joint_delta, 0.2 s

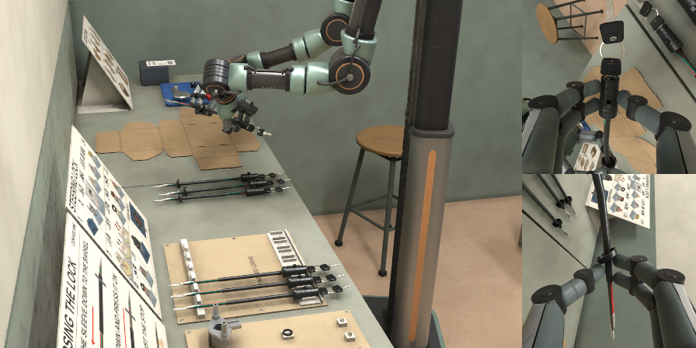R joints 8 -2 63 83 -61 -105, 531 -16 182, 42 88 -23, 9 21 97, 8, tips 0 -13 145, 12 12 146, -12 12 146. L joints 4 -3 86 40 -100 -117, 403 65 166, -17 -67 -73, 46 60 -66, 15, tips 0 17 145, 12 -16 146, -12 -16 146. Torso joints 931. Base. Camera 212 1824 804, 7 -91 -41, -100 -8 1

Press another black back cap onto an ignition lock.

R516496487451426563499t500500500i500500500m500500500 L502500498500500500485t500479490i500518493m500519492
